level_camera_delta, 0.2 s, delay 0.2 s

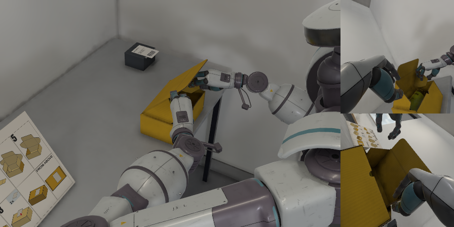R 131 870 1212, -72 52 46, -68 -66 -32, 16, tips 20 34 153, 29 64 154, 6 76 155. L 65 796 954, -7 61 79, 16 79 -59, 30, tips 21 -33 153, 30 -83 155, 5 -83 154. Base. Camera 1810, 3 65 76, 100 -4 0

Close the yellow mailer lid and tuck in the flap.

R500500501500500500496t501502500i500500500m500497499 L493481502514511474501t500500500m500499500 B500500500
